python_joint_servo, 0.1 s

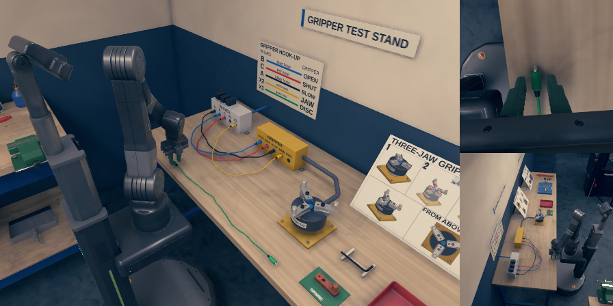R joints -47 13 125 14 35 -54, 269 182 887, 0 21 -98, 100 1 0, 27. Torso joints 405. Base. Camera -210 -913 1764, 47 66 -59, 81 -59 -2
arm.servo_j([-0.829, 0.225, 2.175, 0.250, 0.604, -0.946])
arm.gripper.move(0.027)
torso.move(0.405)
base.move(0.000, 0.000, 0.000)

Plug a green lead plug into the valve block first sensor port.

arm.servo_j([-0.827, 0.251, 2.184, 0.265, 0.570, -0.964])
